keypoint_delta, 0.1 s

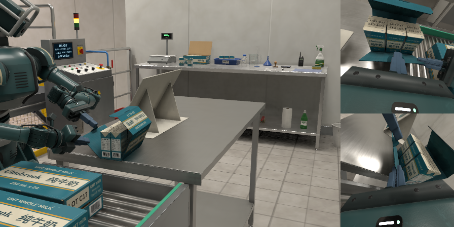R -318 411 1301, 56 31 77, 67 -71 -21, 1. L -304 369 1395, 78 50 -37, -43 0 -90, 0. Base. Camera 471, 0 23 97, 100 0 0

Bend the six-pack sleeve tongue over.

R499500499503497499497504501 L503506498499499496503499504 B500500500
